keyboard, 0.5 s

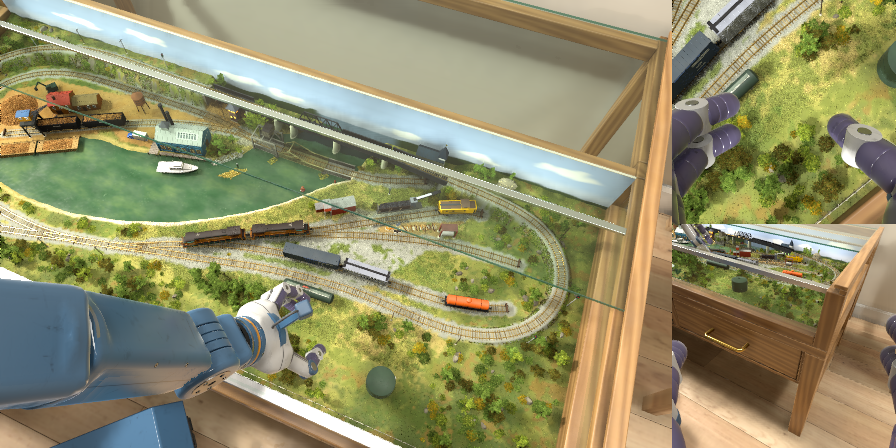R 203 628 -290, -5 22 97, 99 -14 8, 126, tips 0 -75 146, 12 74 147, -12 74 147. L -50 707 201, 43 83 35, 42 16 -89, 57, tips 0 38 145, 12 -37 146, -12 -37 146. Camera 796, -1 89 46, 100 1 0

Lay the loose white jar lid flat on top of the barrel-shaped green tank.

L> a55 w11 k8 q16 j8 x8 thumb 0 -5 0 index 0 4 0 middle 0 4 0
